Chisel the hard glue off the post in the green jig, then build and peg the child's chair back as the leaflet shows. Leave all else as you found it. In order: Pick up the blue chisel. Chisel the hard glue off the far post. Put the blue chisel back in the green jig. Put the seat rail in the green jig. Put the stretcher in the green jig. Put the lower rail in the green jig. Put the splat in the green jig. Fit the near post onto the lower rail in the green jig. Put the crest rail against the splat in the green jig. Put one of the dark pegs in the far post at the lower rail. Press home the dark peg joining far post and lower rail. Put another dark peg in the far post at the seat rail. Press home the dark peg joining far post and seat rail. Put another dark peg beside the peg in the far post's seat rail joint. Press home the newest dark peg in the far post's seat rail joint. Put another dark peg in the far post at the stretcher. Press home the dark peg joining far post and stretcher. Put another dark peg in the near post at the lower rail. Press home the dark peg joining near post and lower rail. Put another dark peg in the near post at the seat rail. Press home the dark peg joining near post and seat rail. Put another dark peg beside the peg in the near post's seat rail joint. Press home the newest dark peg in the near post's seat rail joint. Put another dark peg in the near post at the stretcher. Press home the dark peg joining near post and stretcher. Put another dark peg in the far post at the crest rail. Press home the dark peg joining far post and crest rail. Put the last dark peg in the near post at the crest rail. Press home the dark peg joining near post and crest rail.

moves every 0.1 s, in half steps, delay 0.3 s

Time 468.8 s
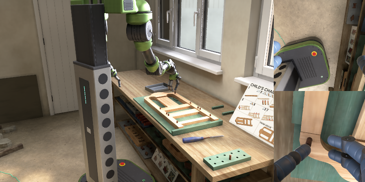C518 R571671769500600500420500440024t500479645i512520647m488520646e525602679 L442661771499600500595501531111t500565646i512437647m488437647e435624682

R498500496
R497502498
R497504498
R498506499
R499508497
R499512497
R499516497
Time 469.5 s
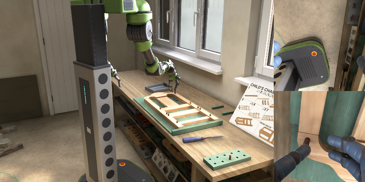C518 R570672769500600500420500440024t500479645i512520647m488520646e525602679 L442661771499600500595501531111t500565646i512437647m488437647e435624682

R499518497t500499501
R499520494
R497522493
R496524495t500496502
R496526495
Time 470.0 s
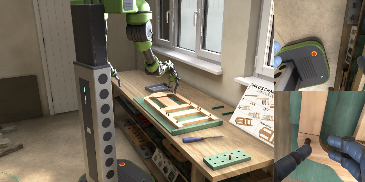C518 R570673770501600500420501440022t500481644i512520647m488520646e525602680 L442661771499600500595501531111t500565646i512437647m488437647e435624682

R497524493t500495502
R498526492
R498528492t500493503
hold
Rt500492504
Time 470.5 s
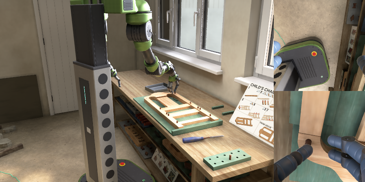C518 R570674770502600501420502440021t500482644i512520647m488520646e525601680 L442661771499600500595501531111t500565646i512437647m488437647e435624682

Rt500491504
Rt500490504
Rt500489504
Rt500489504
R495516490t500488504
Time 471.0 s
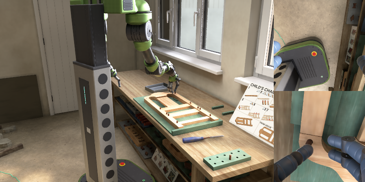C518 R571674770502600501420503440020t500483644i512520647m488520646e525601680 L442661771499600500595501531111t500565646i512437647m488437647e435624682

R495498490t500488504
R498480477497502505500t500488504
R505464460498508503500
R511458433499516502500t500495501
R515462404501526503500t500505498
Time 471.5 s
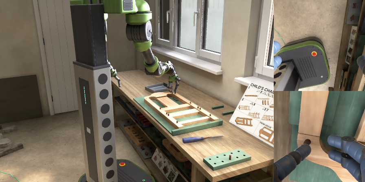C518 R570674769501600501420501440025t500478646i512520647m488520646e525602680 L442661771499600500595501531111t500565646i512437647m488437647e435624682

R517478382501532503500t500508497
R519490372502534501500
R522496368500534500500t500504499
R520496367500536500500
R521494366499536502500
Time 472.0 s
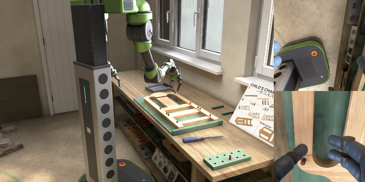C518 R573667753500600501412500453027t500476646i512520647m488520646e522611667 L442661771499600500595501531111t500565646i512437647m488437647e435624682

R520494367501536503500t500501500
R522496368502536501500
R523500367502536501500
R523502367500536500500
R522500368499534502500
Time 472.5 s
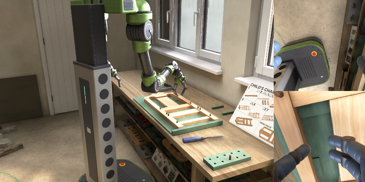C518 R577666726499600502403500477024t500479646i512520647m488520646e518621648 L442661771499600500595501531111t500565646i512437647m488437647e435624682

R522498371500534500500
R522498371500534500500
R522500371500536500500
R523502369500536500500
R523502369501536503500
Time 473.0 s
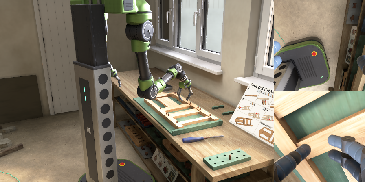C518 R582666698499600504400499502024t500479646i512520647m488520646e512625632 L442661771499600500595501531111t500565646i512437647m488437647e435624682

R521500366501536503500
R518498366500536500500
R519502369500534500500
R519502372500534500500
R521502373500534500500
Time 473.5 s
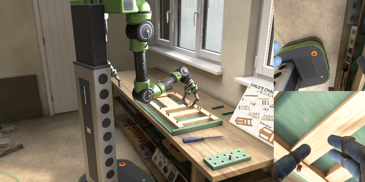C518 R587667671499600505404497528024t500479646i512520647m488520646e504627622 L442661771499600500595501531111t500565646i512437647m488437647e435624682

R521500373500536500500
R520500370500536500500
R519500369500536500500
R519498369500536500500
R519498369499534502500
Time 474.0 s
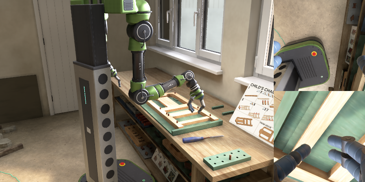C518 R592667644500600507414496552024t500479646i512520647m488520646e498627618 L442661771499600500595501531111t500565646i512437647m488437647e435624682

R520500370499534502500
R522502368499534502500
R521502366500536500500
R521500366500536500500
R522498368500536500500
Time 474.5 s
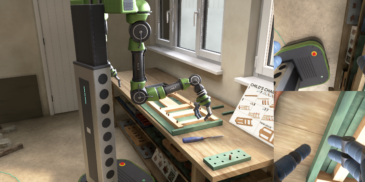C518 R596667616501600508430495572024t500479646i512520647m488520646e498627620 L442661771499600500595501531111t500565646i512437647m488437647e435624682

R522498371500536500500
R523496369499536502500
R522496368499534502500
R519496369499534502500
R518494371500534500500
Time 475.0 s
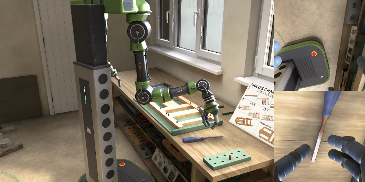C518 R601667589502600509451493587024t500479646i512520647m488520646e507627619 L442661771499600500595501531111t500565646i512437647m488437647e435624682

R516492369500536500500
R519492369500536500500
R521496373500536500500
R523506381500534500500
R518522392499530502500
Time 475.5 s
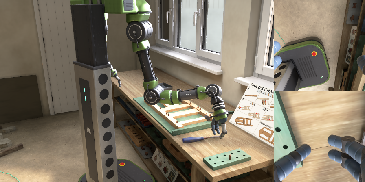C518 R605667561503600509475492597024t500479646i512520647m488520646e521624611 L442661771499600500595501531111t500565646i512437647m488437647e435624682

R511534409499524502500
R508536429500520500500
R505528453498514499500
R500514474
hold
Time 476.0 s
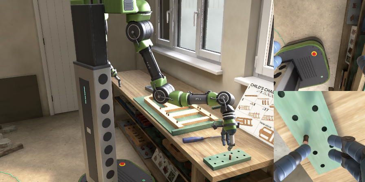C518 R609670539504600509496491600024t500479646i512520647m488520646e534619599 L442661771499600500595501531111t500565646i512437647m488437647e435624682

hold
hold
hold
hold
R499498502
R498498503
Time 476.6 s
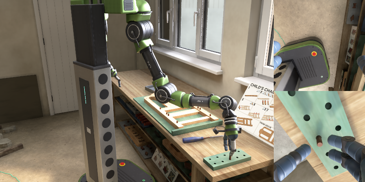C518 R610673533505600508502492600024t500479646i512520647m488520646e536617596 L442661771499600500595501531111t500565646i512437647m488437647e435624682

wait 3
R497504501
R496512499
R496518499
R497522498
R497524498
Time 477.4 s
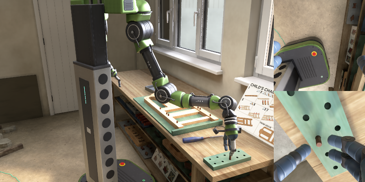C518 R610674533505600508502492600024t500479646i512520647m488520646e536617596 L442661771499600500595501531111t500565646i512437647m488437647e435624682

R499524497
R498520499
R498516499
R498510499
hold
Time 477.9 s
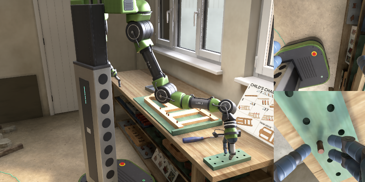C518 R609678533505600508502492600024t500479646i512520647m488520646e536617596 L442661771499600500595501531111t500565646i512437647m488437647e435624682

hold
hold
Rt500503501m500497501
hold
Rt500503501m500496500
Rt500505500m500495499
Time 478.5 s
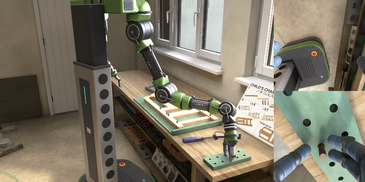C518 R609681533505600508502492600024t500479646i512520647m488520646e537617595 L442661771499600500595501531111t500565646i512437647m488437647e435624682

Rt500505500m500495499
Rt500506499m500495499
Rt500506499m500495499
Rm500495499
Rm500495499
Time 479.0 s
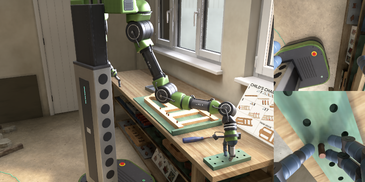C518 R609681533505600508502492600014t500485647i512520647m488514646e537617595 L442661771499600500595501531111t500565646i512437647m488437647e435624682

Rt500503499
Rt500505499m500495499
Rt500506498m500494498
Rt500507498
Rt500506497
